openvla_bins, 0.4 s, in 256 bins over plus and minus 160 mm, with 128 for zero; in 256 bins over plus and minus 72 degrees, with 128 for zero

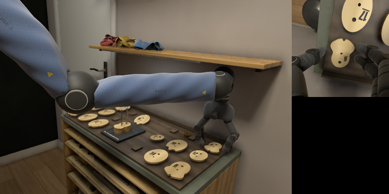R 269 181 816, -2 96 29, -82 -19 55, 68, tips 0 -46 176, 15 44 178, -15 45 178. Base. Camera 441, 4 -96 -28

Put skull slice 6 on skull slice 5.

125 132 130 128 129 128 116 128 128 128 128 128 128 128 128 128 128 128 128
